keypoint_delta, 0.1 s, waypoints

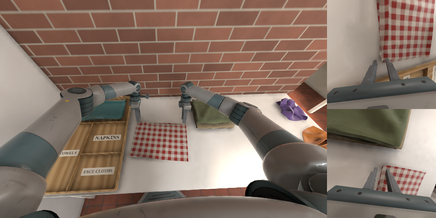R 153 739 496, 2 96 -28, 4 -28 -96, 32. L -188 739 507, 0 96 -28, 4 -28 -96, 33. Base. Head -7 51. Camera 1579, 0 78 63, 100 0 0

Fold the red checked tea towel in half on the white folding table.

R500472480498501529498510518 L501472476501511520501501531 B500500500
